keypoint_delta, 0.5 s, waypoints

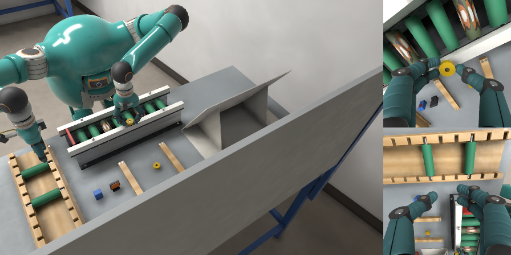R -444 800 575, 0 100 -1, -56 1 83, 32, tips 0 -25 145, 12 24 146, -12 24 146. L -196 856 781, 0 100 1, 100 0 4, 25, tips 0 23 145, 12 -19 146, -12 -20 146. Base. Camera 984, 4 75 66, 100 -5 0

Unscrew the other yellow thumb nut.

R500500500503500496498500504t500500500i500500500m500500500 L500500500476501452524500549t500502500i500496500m500497500 B500500500
